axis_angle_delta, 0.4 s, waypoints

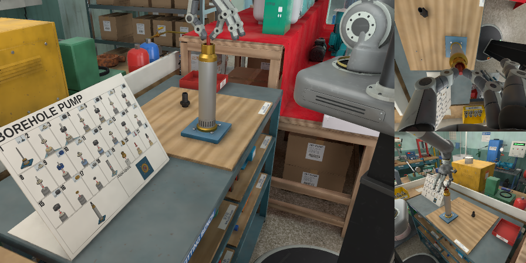R 479 146 359, -9 -3 -100, -92 -38 9, 7, tips 0 -15 176, 30 98 175, 0 15 178, -30 97 175. Base. Camera -238 860 546, 65 -60 -47, -68 -73 0

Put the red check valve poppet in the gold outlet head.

position: 0.0 0.0 -0.9; rotation: 0.38 -0.91 0.17 0.1; gripper: 0.0; thumb: 0.0 0.6 -0.2; index: 0.0 0.0 0.0; middle: 0.0 -0.9 -0.3; ring: 0.0 0.0 0.0
base: 0.0 0.0 0.0
